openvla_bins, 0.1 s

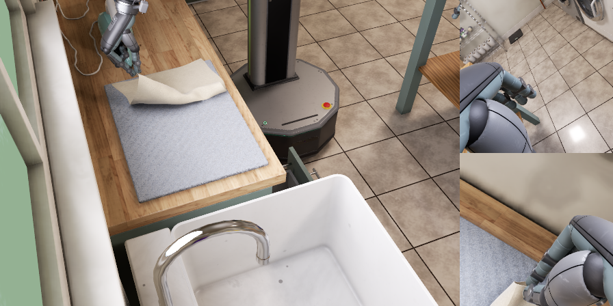R -272 -233 1403, 33 70 63, -87 49 -8, 0, tips 18 46 149, 20 61 149, 7 54 74, -12 51 67, -26 50 61. L 730 -387 1518, 3 68 74, -34 -68 64, 114, tips 18 13 147, 25 -124 148, 5 -124 149, -15 -125 145, -33 -123 122. Camera 1879, -3 -68 -73

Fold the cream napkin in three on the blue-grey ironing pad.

130 124 127 127 127 129 0 128 128 128 128 128 128 128 128 128 128 128 128 128 128 128 128 128 128 128 128 128 255 128 128 128 128 128 128 128 128 128 128 128 128 128 128 128
